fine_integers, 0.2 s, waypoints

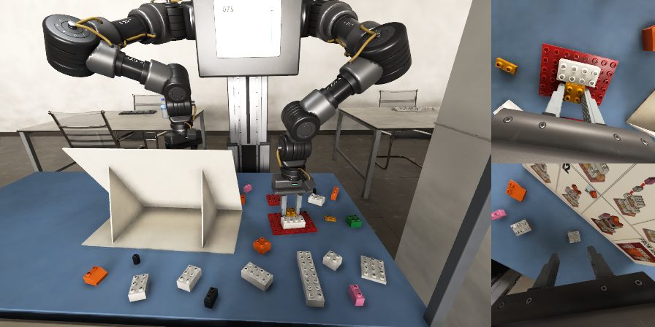R 276 -218 132, 0 0 -100, 70 -71 -1, 52. L 411 111 31, 0 0 -100, 6 -100 0, 30. Base. Camera 996 -26 436, -92 1 -38, 2 100 -2
27623,-21822,13199,-28998,-11947,27,5200,41065,11098,3098,-31399,-961,70,3029,0,0,0

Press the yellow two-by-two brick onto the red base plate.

27621,-21817,13200,-28997,-11948,27,5200,41069,10994,2784,-31401,-962,71,3,-11,0,5
